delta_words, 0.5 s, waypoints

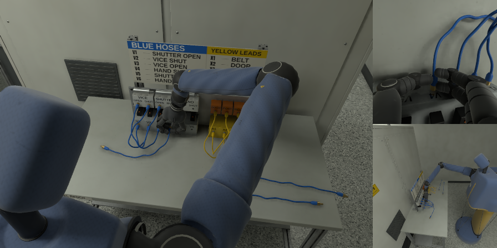R -86 1030 983, -23 97 9, -97 -24 9, 3, tips 0 -16 159, 15 8 162, -15 13 160. Base. Camera 1073, 0 71 71, 100 0 0

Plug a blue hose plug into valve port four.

R left 1 near 2 tipaway 0 open 22t500490500i500516498m500511499 B500500500
